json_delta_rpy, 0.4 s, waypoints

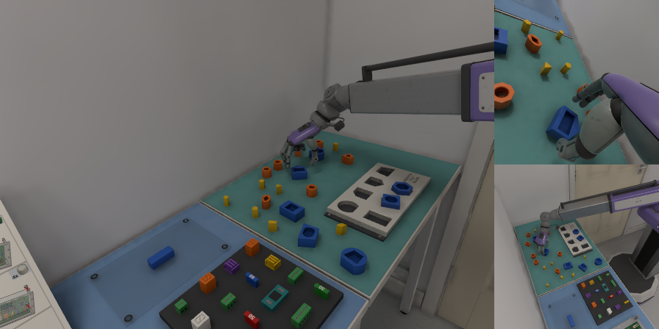R 788 -222 793, 0 0 -100, 71 71 0, 62, tips 15 9 122, 24 86 123, 7 86 123, -8 32 78, -18 32 70. Base. Camera 278 510 1272, 63 -62 -47, -72 -69 -6

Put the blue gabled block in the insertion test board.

{"arm": {"position": {"x": 0.7, "y": 1.0, "z": -21.8}, "rotation": {"roll": -0.1, "pitch": 0.4, "yaw": -0.4}, "grip": 0.49, "thumb": {"thumb_x": 0.0, "thumb_y": 8.8, "thumb_z": -0.5}, "index": {"index_x": -0.5, "index_y": -5.4, "index_z": 0.0}, "middle": {"middle_x": 0.0, "middle_y": -5.6, "middle_z": -0.5}, "ring": {"ring_x": 0.0, "ring_y": -0.6, "ring_z": -1.2}, "little": {"little_x": 0.4, "little_y": -0.1, "little_z": -0.2}}, "base": {"forward": 0.1, "left": 0.2, "turn_left": -0.1}}
